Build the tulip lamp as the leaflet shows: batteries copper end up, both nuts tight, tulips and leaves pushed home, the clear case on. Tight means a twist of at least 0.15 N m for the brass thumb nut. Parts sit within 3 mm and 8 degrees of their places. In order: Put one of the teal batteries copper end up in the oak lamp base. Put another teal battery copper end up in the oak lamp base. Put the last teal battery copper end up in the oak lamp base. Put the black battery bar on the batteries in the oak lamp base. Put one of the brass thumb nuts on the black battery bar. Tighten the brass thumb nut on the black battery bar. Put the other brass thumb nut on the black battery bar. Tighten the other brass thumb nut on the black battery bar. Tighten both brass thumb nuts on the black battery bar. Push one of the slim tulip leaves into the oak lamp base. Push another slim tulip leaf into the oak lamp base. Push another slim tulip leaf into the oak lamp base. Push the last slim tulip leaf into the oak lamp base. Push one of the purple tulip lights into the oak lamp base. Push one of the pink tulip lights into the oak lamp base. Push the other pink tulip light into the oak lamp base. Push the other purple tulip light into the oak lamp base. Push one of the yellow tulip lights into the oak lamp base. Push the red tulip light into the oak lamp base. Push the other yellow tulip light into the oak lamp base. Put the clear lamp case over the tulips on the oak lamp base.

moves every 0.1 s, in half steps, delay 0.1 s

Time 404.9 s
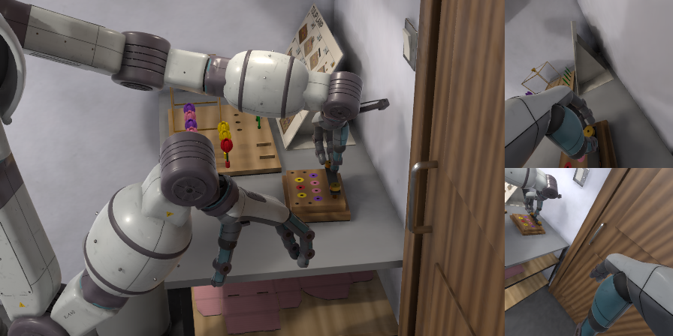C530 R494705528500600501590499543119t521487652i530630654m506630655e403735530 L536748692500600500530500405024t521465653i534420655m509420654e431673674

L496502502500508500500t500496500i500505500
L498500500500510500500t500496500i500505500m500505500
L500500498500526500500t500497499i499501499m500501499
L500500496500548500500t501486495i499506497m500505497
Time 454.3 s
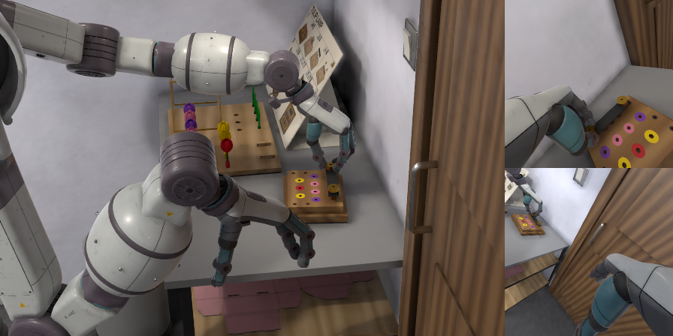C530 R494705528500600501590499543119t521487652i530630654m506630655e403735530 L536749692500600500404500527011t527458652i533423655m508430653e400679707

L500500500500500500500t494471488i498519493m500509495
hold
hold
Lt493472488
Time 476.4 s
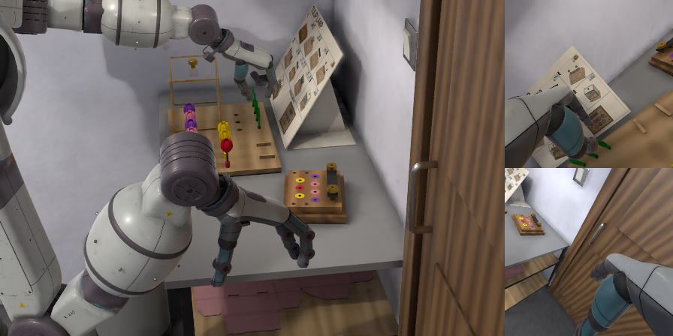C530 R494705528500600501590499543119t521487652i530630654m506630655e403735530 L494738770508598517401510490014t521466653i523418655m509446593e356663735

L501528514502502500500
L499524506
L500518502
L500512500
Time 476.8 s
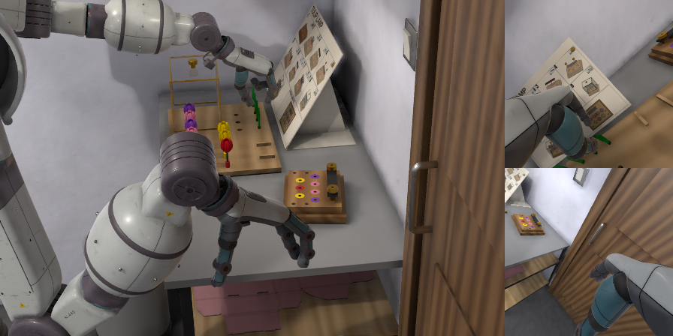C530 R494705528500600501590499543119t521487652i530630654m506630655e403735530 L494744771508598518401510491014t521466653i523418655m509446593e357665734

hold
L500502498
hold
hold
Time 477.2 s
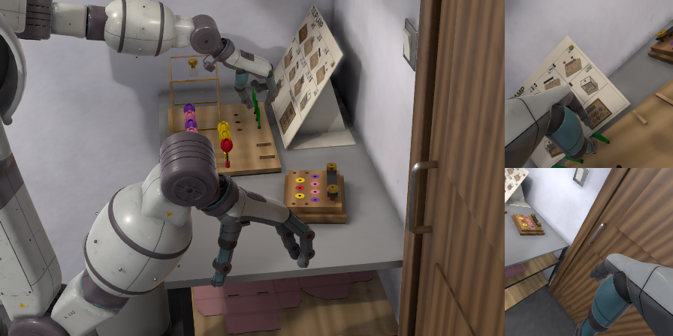C530 R494705528500600501590499543119t521487652i530630654m506630655e403735530 L494745771508598518401510491014t521466653i523418655m509446593e357665733

hold
L500508500t500497500i500501500
L498518500502500498500t500494500i500504500
L498526500t500494500
L498526500t500495500i500504500
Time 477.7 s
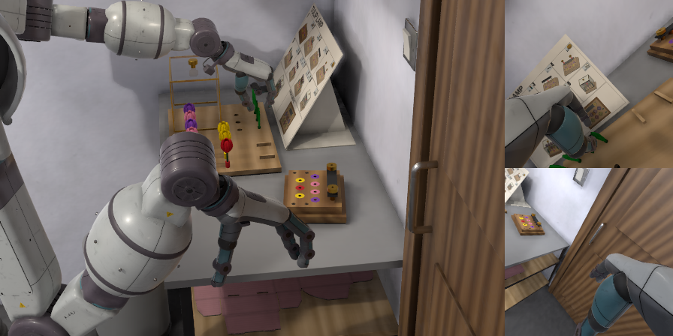C530 R494705528500600501590499543119t521487652i530630654m506630655e403735530 L494748771509598519401511492008t521462653i523421655m509446593e357666733

L500520500t500495500i500504500
L500516500t500496500i500504500
Lt500495500i501505500
Lt500495500i501505500
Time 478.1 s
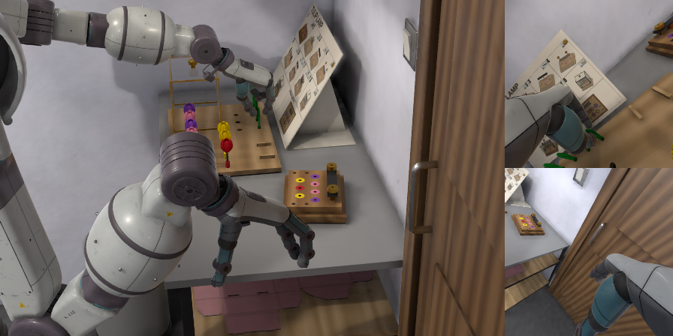C530 R494705528500600501590499543119t521487652i530630654m506630655e403735530 L494751771509598519401511492001t521457653i524425655m509446593e358668732

Lt500495500i501505500
Lt500495500i500505500
Lt500497500i500505500
Lt500496499i500503499
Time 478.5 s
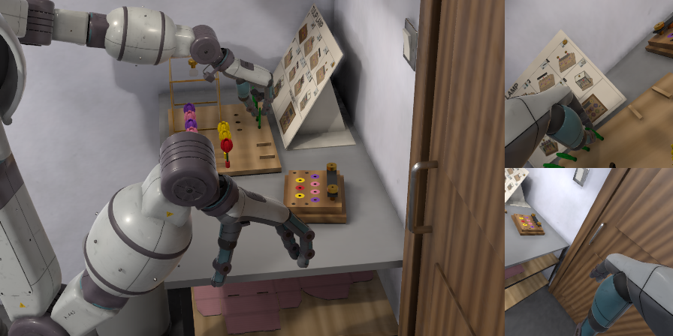C530 R494705528500600501590499543119t521487652i530630654m506630655e403735530 L494751771509598519401511491000t521453654i524429656m509446593e358668732

Lt501492497i501507497m500500497
L500500500t502488495i502510495m500501496
L500490500
L500474500t502488496i502511496m500500496
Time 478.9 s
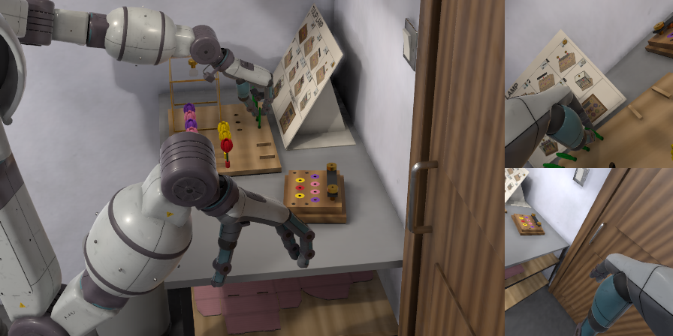C530 R494705528500600501590499543119t521487652i530630654m506630655e403735530 L494750771509598519401511491000t521451653i525430654m509446589e358668732

L503460494m500500496e491478511
L504452482t501492498i501507498m500500496
L510450459498502500500t501495499i500505499m500500496
L516452435m500500496
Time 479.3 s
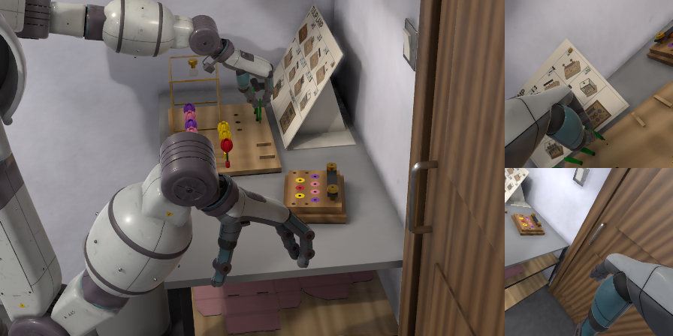C530 R494705528500600501590499543119t521487652i530630654m506630655e403736530 L495741767509598519401511492000t521452653i524430654m509446585e356664734

L520460411500502500500m500499497
L523466396500504500500
L526470386500504500500t502493498i501506498m500499499e510506495
L529474382500504500500t502492498i501507498m500499498e519508494
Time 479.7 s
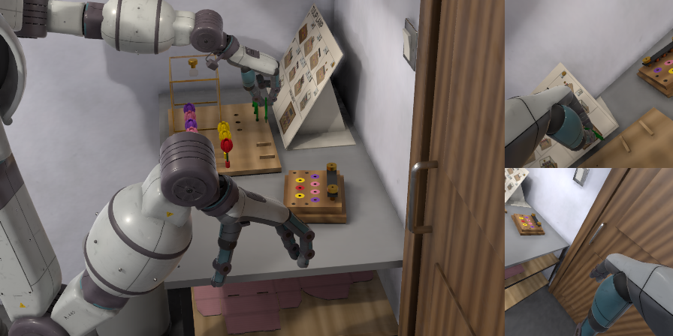C530 R494705528500600501590499543119t521487652i530630654m506630655e403735530 L500733747510598519401512494000t521452653i524430655m509445582e356664734

L529480380500504500500t502491497i501508497
L527486380498504500500t502490497i501509497m500499498
L529484380500504500500t503489496i502510496
L527488380500504500500t503488496i502511496m500500499
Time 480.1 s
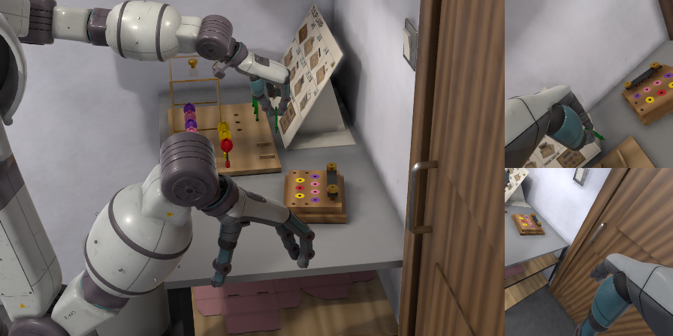C530 R494705528500600500590499543119t521487652i530630654m506630655e403736530 L506729722511598519401512496000t521452653i524431654m509444579e361669731

L527494378500506500500e542524476
L527494380e545524474
L529496380500504498500e549526468
L527502380500504500500t502490497i501509497e551532464
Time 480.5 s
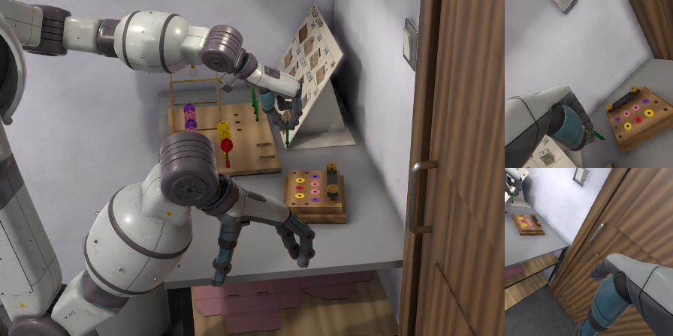C530 R494705528500600500590499543119t521487652i530630654m506630655e403735530 L512728696512598518401513500000t521451653i525431654m509444579e371674725

L529504380500504500500t502491498i501507498e554534461
L529508382500504500500t502493498i501506498e554534455
L526516388500504498500t502495499i500504499e550534454
L523520402m500500501e544530456
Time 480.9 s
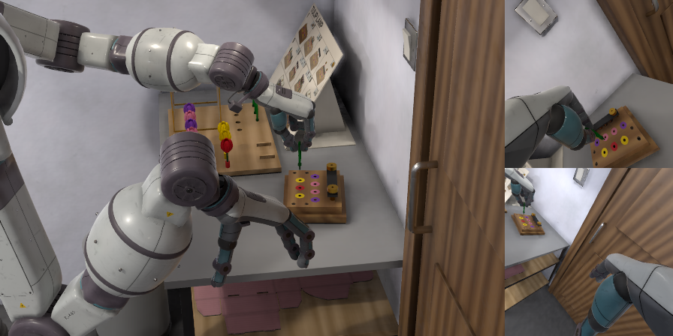C530 R494704528501600500590499543119t521487652i530630654m506630655e403735530 L518729672514597518401513502000t521452653i525430655m509444579e382681716

L515534423500502500500m500500502
L513534447
L506538472
L503532490
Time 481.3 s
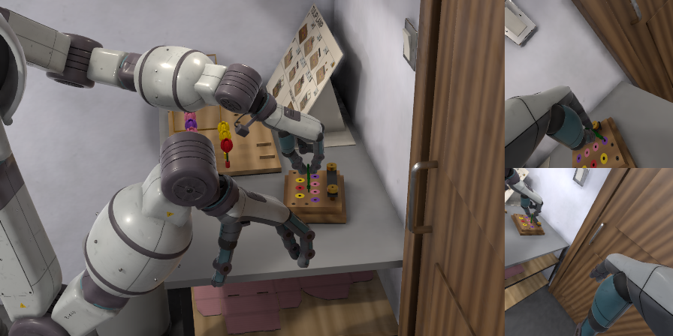C530 R494705527500600500590499543119t521487652i530630654m506630655e403736530 L521737659513597518401513503000t521452653i524430655m509444581e388687709

L500518500
L500510500
hold
hold
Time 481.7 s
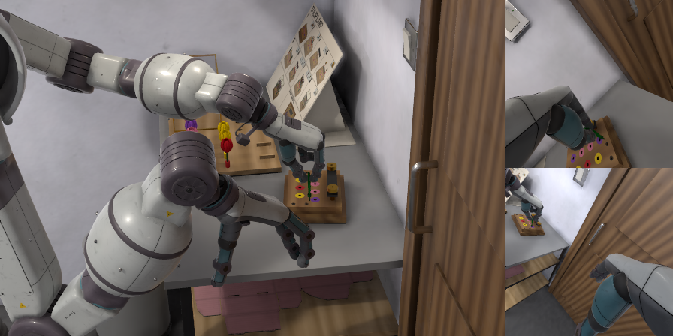C530 R494705528500600501590499543119t521487652i530630654m506630655e403736530 L521740659514597518401513503000t521452653i524430655m509444581e387688708

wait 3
L498500502
L496504504
L494506503
L494508503
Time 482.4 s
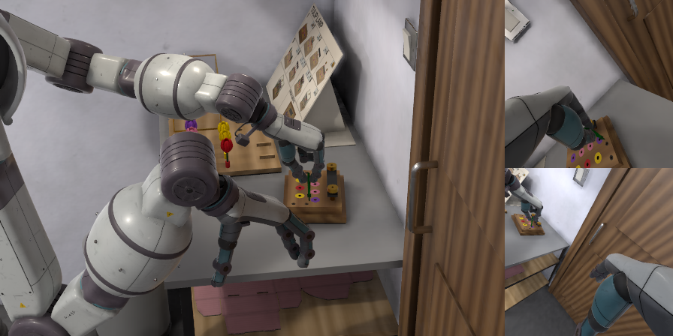C530 R494705528500600501590499543119t521487652i530630654m506630655e403736530 L520740660514597518401513503000t521452653i524430655m509444581e386688709

L494506503
L496506504
L500508502
L500510500
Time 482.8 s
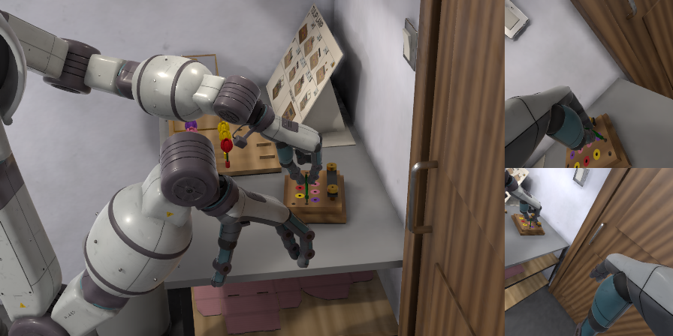C530 R494705528500600501590499543119t521487652i530630654m506630655e403736530 L519741661514597518401513503000t521452653i524430655m509444581e385689709

L500510500
L500510500
L500510500
L500510500
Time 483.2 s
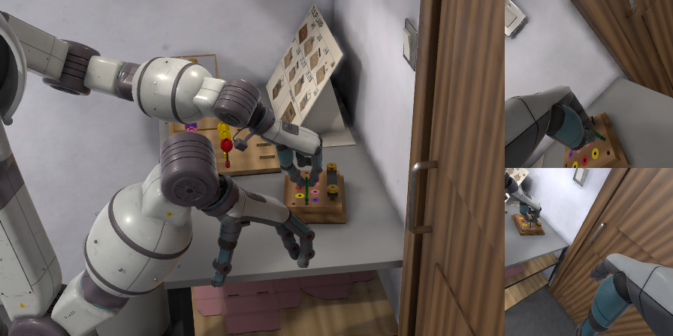C530 R494705528500600501590499543119t521487652i530630654m506630655e403736530 L519744660514597518401513503000t521452653i524430655m509444581e385690708

L500508500
L500506500
hold
L500502500
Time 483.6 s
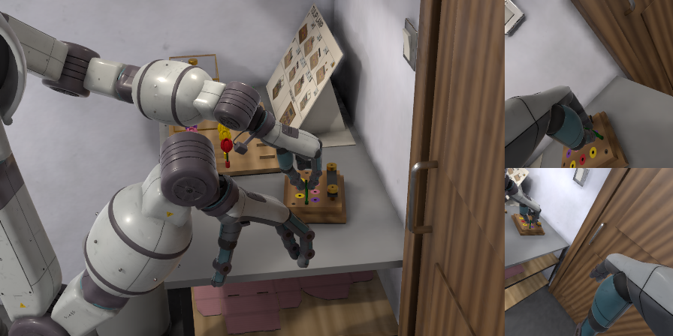C530 R494705528500600501590499543119t521487652i530630654m506630655e403736530 L519745660514597518401513503000t521452653i524430655m509444581e385690708

hold
L500502500
hold
Lt502494498i501506498m500501501
Lt502493498i501507498m500501500
Lt501497499i500503499m500500499
L500504500t500501500i500499500m500499499
Lm500499500
L500502500t500501500i500499500
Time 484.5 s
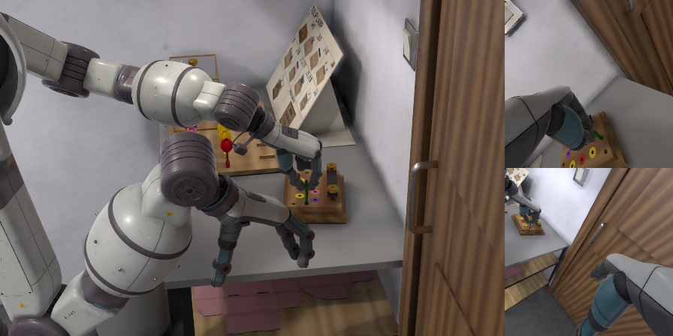C530 R493705528500600501590499543119t521487652i530630654m506630655e403736530 L519746660514597518401513503000t521452653i524428655m509444580e385691708

L502492500t500501500i500499500
L502480500t500502500
L500466502t500505500i499495500e503482512
L498458504t501509500i499492500m500502504e505480514
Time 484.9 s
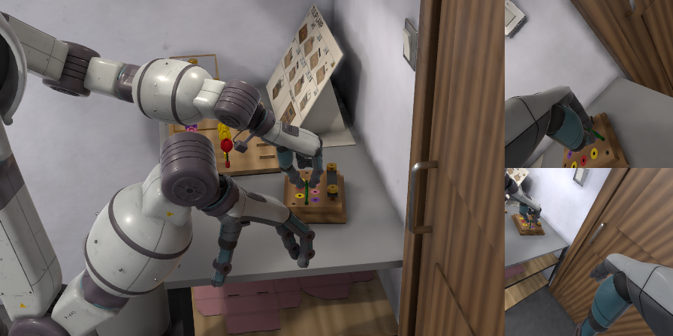C530 R494705528500600501590499543119t521487652i530630654m506630655e403736530 L519742660514597518401514503000t521455653i524427655m509444581e385689709

L496454518498496500500t500512500i498489500m500501504e498480518
L493456535498492500500t500509500i499493500m500503506e490480521
L488458563498486500500i500497500m500502505e481478528
L482466585496482502500m500502505e471478532
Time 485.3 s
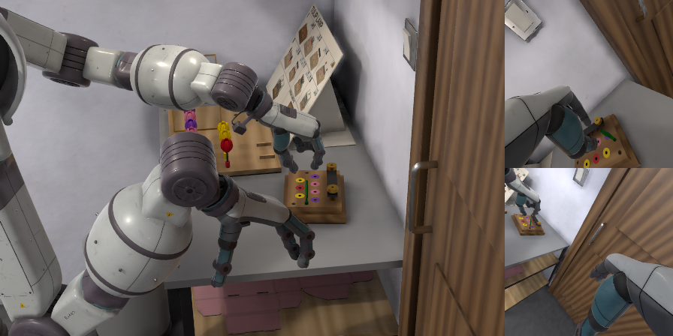C530 R494705528501600501590499543119t521487652i530630654m506630655e403735530 L518732668514597518401514498013t521466653i523417655m509447587e383685713

L477478602496478502500m500500503e461480535
L477480616496476500500m500500503e457478534
L475488622494472501500m500499502e457480532
L475494624494470501500m500499502e459484528
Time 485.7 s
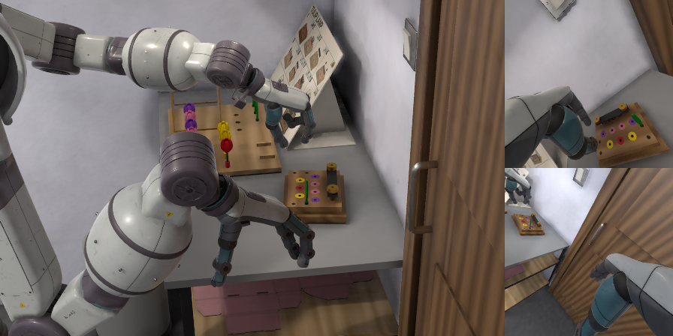C530 R494705528500600501590499543119t521487652i530630654m506630655e403736530 L513728691510598516403513480013t521466653i523417655m509447591e374680720

L477494622496470500500e462484523
L475498622496468500500m500499502e464486521
L475498624496468498500e468486517
L473506624494468499500e470490515
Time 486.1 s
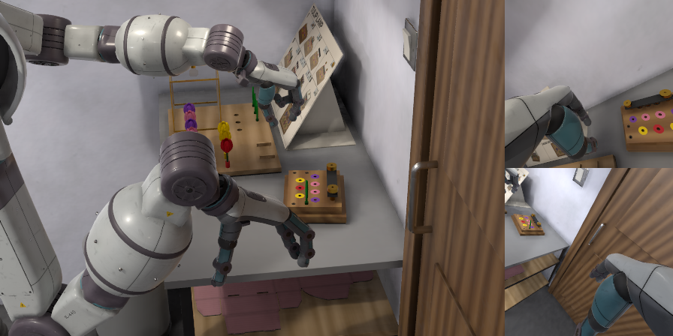C530 R494705528500600501590499543119t521487652i530630654m506630655e403736530 L507728717507599514410512458014t521466653i523417655m509446593e367677725

L475504624496468498500e475490514
L475508624496466498500e481492510
L475512622496468498500e483494509
L475510624496470498500e487492507
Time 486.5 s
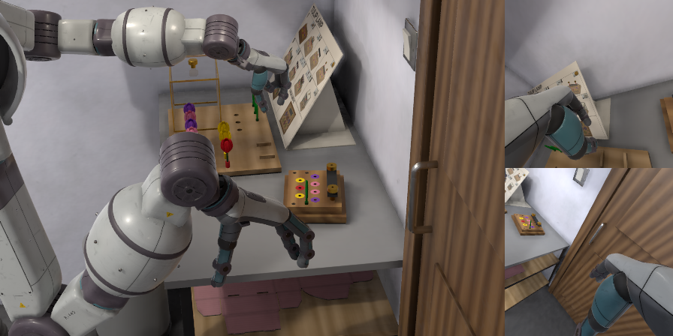C530 R494705528500600501590499543119t521487652i530630654m506630655e403736530 L502729743505599511423511438014t521466653i523417655m509446593e362675727

L475516622496470498500e491494505
L475520622498470496500e498496504
L477526616498474496500e502498500
L478528606498478496500e506500497
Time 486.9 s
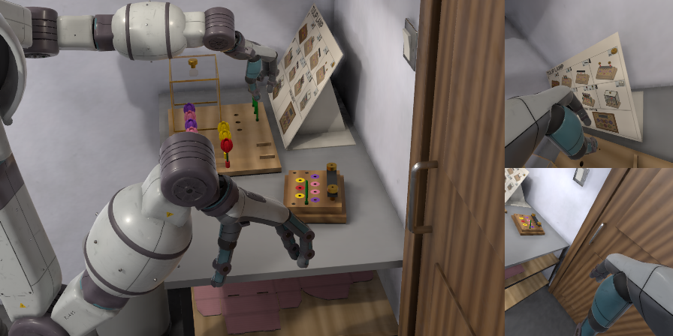C530 R494705528500600501590499543119t521487652i530630654m506630655e403736530 L496733768505599509438510423014t521466653i523417655m509446593e361674728

L482534587500482498500e510504495
L486544565500486498500
L494544540500490498500
L498534520502494498500
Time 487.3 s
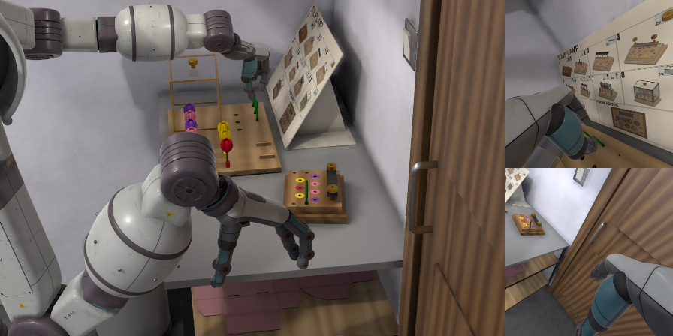C530 R494705528500600501590499543119t521487652i530630654m506630655e403736530 L493741783506600508447509416014t521466653i523417655m509446593e364676727

L500524504
L500516498
hold
hold
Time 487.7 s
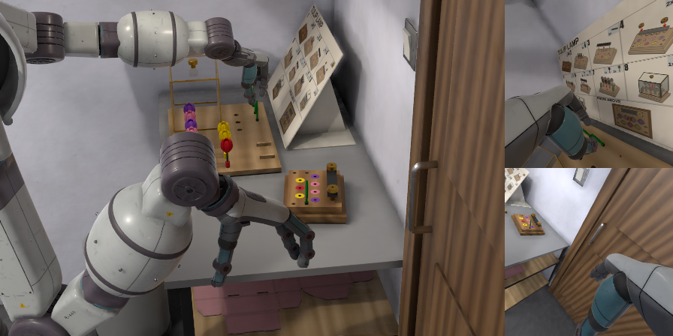C530 R494705528500600501590499543119t521487652i530630654m506630655e403736530 L493745783506599509447511416014t521466653i523417655m509446593e365677726

L500502500
hold
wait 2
L498508498500498500500t500496500i500504500
L498518498t500495500i500505500
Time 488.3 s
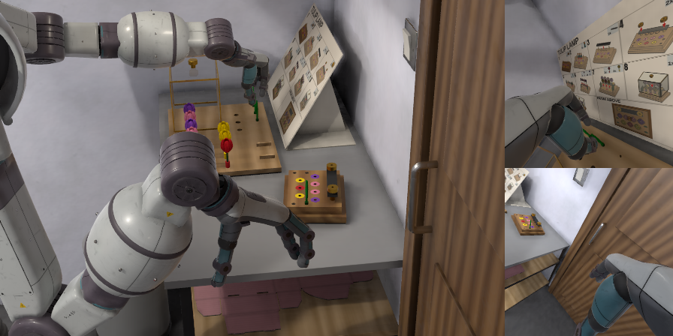C530 R494705528500600501590499543119t521487652i530630654m506630655e403736530 L493745783506599509447511416014t521466653i523417655m509446593e365677726

L498524498t500495500i500505500
L498524500t500495500i500506500
L498520500t500496500i501505500
L498514502500498502500t500496500i501506500
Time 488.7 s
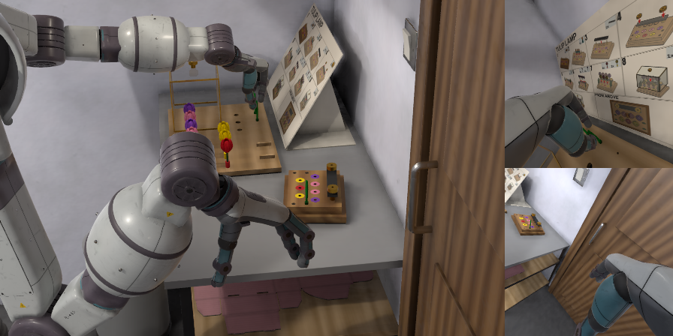C530 R494705528500600501590499543119t521487652i530630654m506630655e403736530 L492750783506599509448511415005t521460653i524424655m509446593e365679724

Lt500495500i501506500
L500502500500500500500t500495500i500505500
L500502498t500495500i500506500
Lt500498499i500504499m500500499
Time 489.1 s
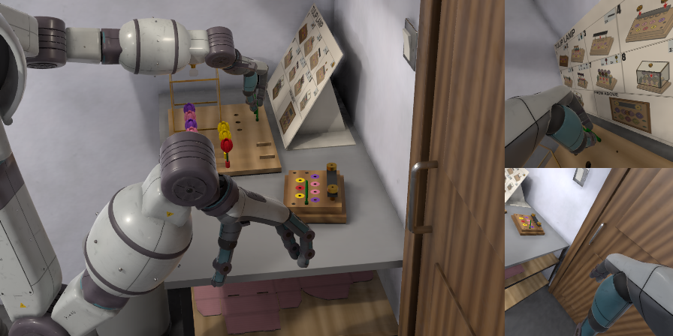C530 R494705528500600501590499543119t521487652i530630654m506630655e403736530 L492751783505599509448510415000t521456654i524429656m509446593e366679724

Lt501494498i502508497m500500497
Lt501489496i502512495m500501496
Lm500501496
L500498500t502487496i502512496m500500496
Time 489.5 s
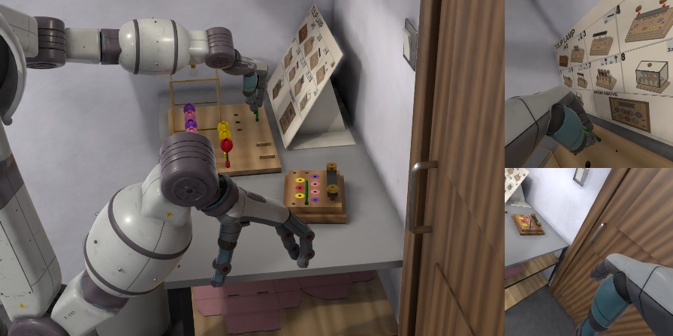C530 R494705528500600501590499543119t521487652i530630654m506630655e403736530 L492751783505599509448510415000t521455653i525431655m509446590e365679724

L500486500t501488496m500500496
L500472500m500500496
L503458492t500491497i501509497m500500496
L504452478t499495499i500506498m500500496e491482513
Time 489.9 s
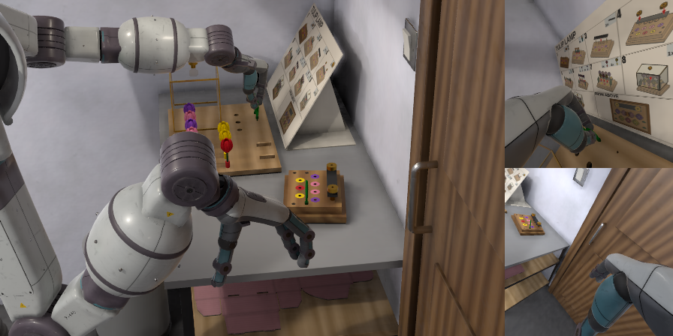C530 R494705528500600501590499543119t521487652i530630654m506630655e403736530 L492747783505599509449510415000t522453653i525432655m509447585e364678725

L508450451500502500500t499497499i500505498m500500497e489484513
L513452425500504500500t500496499m500499498
L517460401500504500500t500494498i501506498m500499498
L518466385500504502500t500492498i501507498m500499498
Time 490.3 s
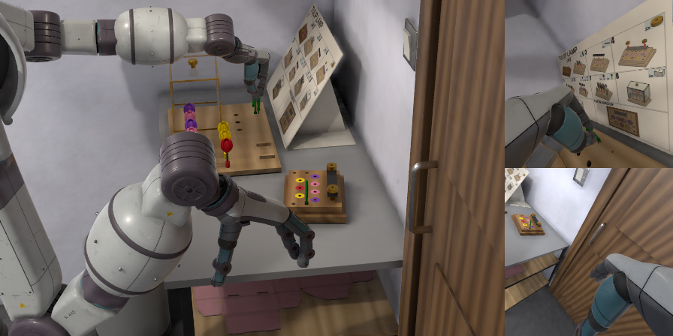C530 R494705528500600501590499543119t521487652i530630654m506630655e403736530 L494737771506599509447511416000t522454653i525432655m509446582e362677727

L521472375498504502500t500491497i501509497m500499498e509512491
L521476373498506502500t500490497i502510497m500499498e515512489
L522480371500506500500t500490497i502511496e522516484
L522486369500506500500t500490497e528520478
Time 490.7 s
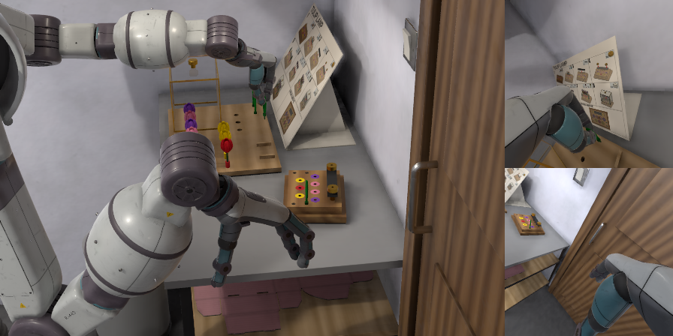C530 R494705528500600501590499543119t521487652i530630654m506630655e403736530 L498731746506599509444511418000t522453653i525432655m509444579e364680724

L522486369498506502500e534522475
L522488369498506502500e539524471
L522492369500506502500e543524468
L522494369500506500500e545524464
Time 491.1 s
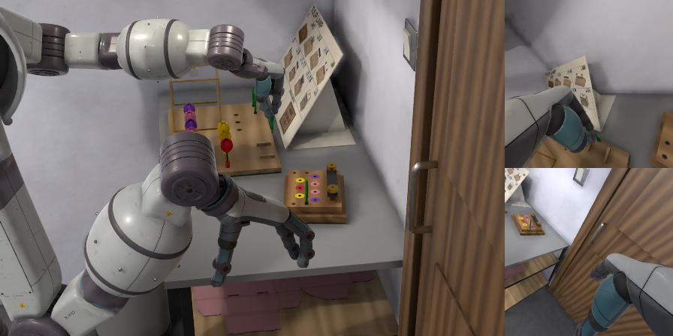C530 R494705528500600500590499543119t521487652i530630654m506630655e403736530 L503729719507599509441511420000t522454653i525432655m509444579e371685719

L522496371e550526460
L522500371500504500500t500491497i501509497e552528455
L522504371500506502500t500492498i501508498e553528451
L521506373500506502500t500494498i501506498e553526447
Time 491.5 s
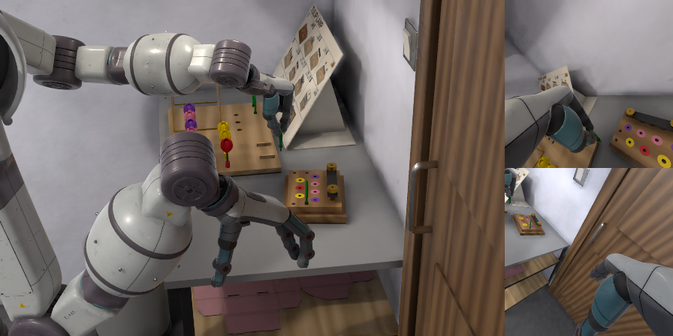C530 R494705528500600500590500543119t521487652i530630654m506630655e403736530 L508728692508599509438512422000t522454653i525432655m509444579e382690710

L519514379500504500500t500496499i501505499e549526446
L518522389500504500500m500500502e543526446
L514530413i501505498e532524453
L510538439e519522464
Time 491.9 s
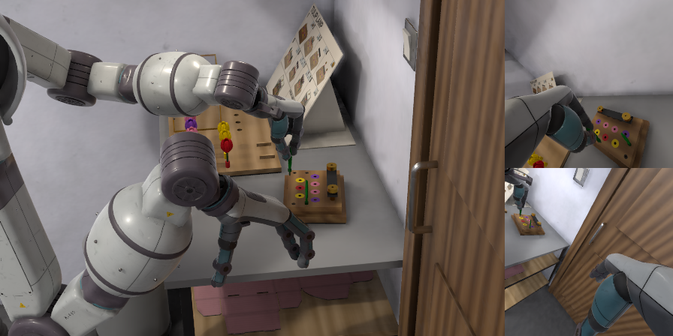C530 R494705528500600500590499543119t521487652i530630654m506630655e403735530 L512731667508599509436512424000t522454653i525432655m509444580e391696699

L505540466500502500500t500495498
L503532486
L500518498
L498512500498500500500m500501501
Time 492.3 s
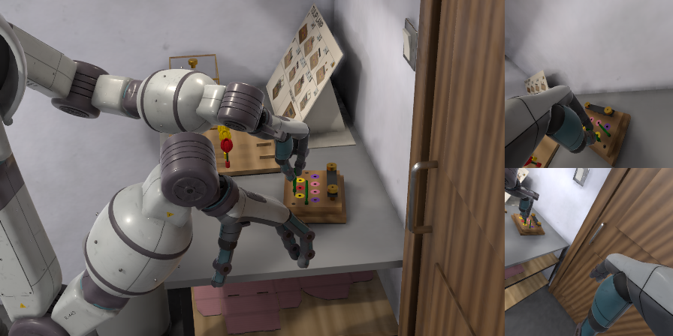C530 R494705528500600501590499543119t521487652i530630654m506630655e403736530 L513738661508599509435512425000t522454653i525432655m509444581e392698695

hold
hold
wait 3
L500502500
L498506500
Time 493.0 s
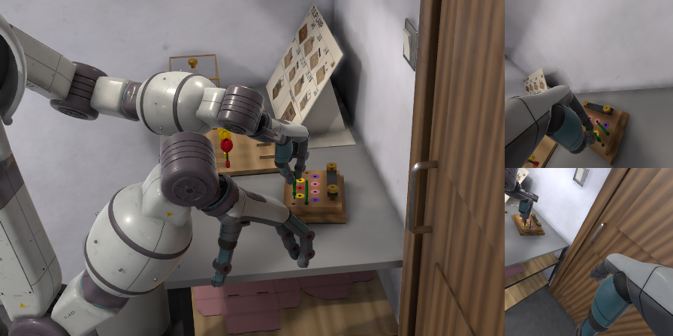C530 R494705528500600501590499543119t521487652i530630654m506630655e403736530 L513739661508599508435512425000t522454653i525432655m509445582e391699695

L498510500
L498510500
L498508500
L498508498
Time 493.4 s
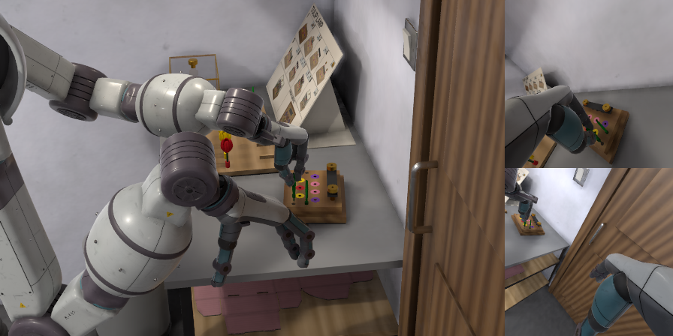C530 R494705528500600501590499543119t521487652i530630654m506630655e403736530 L512741661508599508435511425000t522454653i525432655m509445582e390699695

L500508500
L500508500
L500508500
L500510500
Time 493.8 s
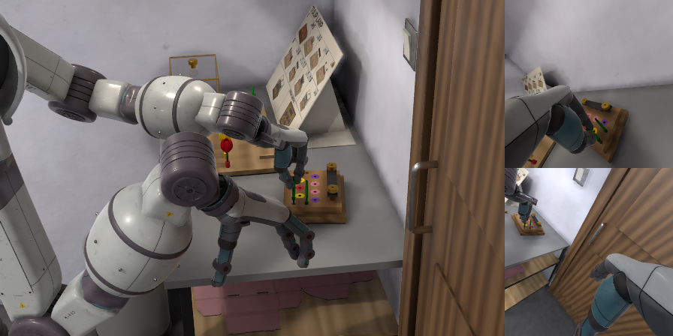C530 R494705528500600501590499543119t521487652i530630654m506630655e403736530 L512743661508599508435511425000t522454653i525432655m509445582e390700694

L500510500
L500510500
L500508500
L500506500
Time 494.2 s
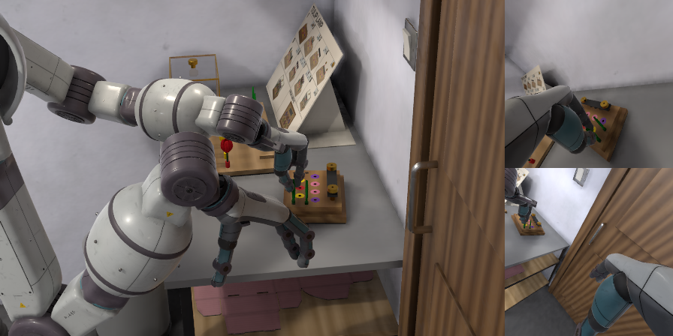C530 R494705528500600501590499543119t521487652i530630654m506630655e403736530 L512745661508599508435511425000t522454653i525432655m509445582e390701694

L500504500
L500504500
hold
hold
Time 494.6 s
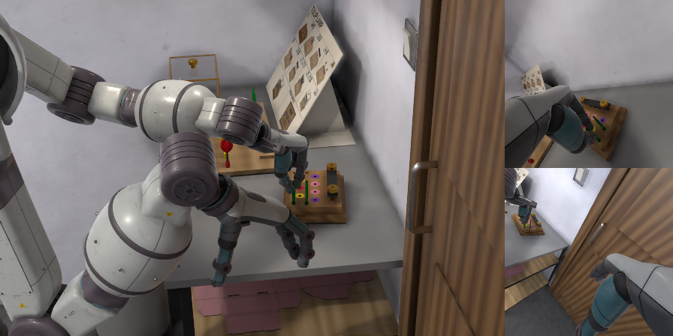C530 R494705528500600501590499543119t521487652i530630654m506630655e403735530 L512745661508599508435512425000t522454652i525432655m509445582e390701694

L500504500t500496499i500504499
Lt500499500i500501500
Lt500501500i501500500
L500500500i500500499
L500490500t500502500i500499500
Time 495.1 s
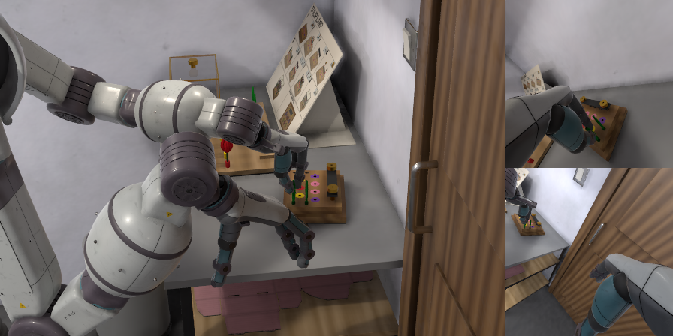C530 R493705528500600501590499543119t521487652i530630654m506630655e403736530 L512746661508599508435512425000t521455653i525430655m509445582e389701694

L500476500e507488509
L500460502t500504500i499497500
L499454506502502500500t500507500i499492499m500500503
L496454522t500511501i498489500
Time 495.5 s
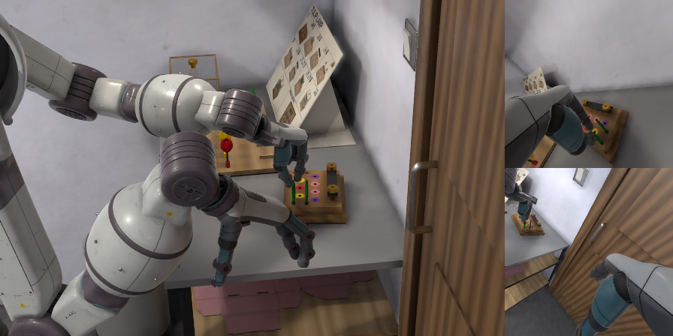C530 R494705528500600501590499543119t521487652i530630654m506630655e403735530 L512739661508599509435512425002t521458653i524427655m509445582e391698696

L492458545502504502500t500508500m500503505
L489464573502506502500t500504500m500502505e473468552
L488470593502508504500t500501500i500498500m500502505e464462561
L484476609502510504500m500500503e452462564
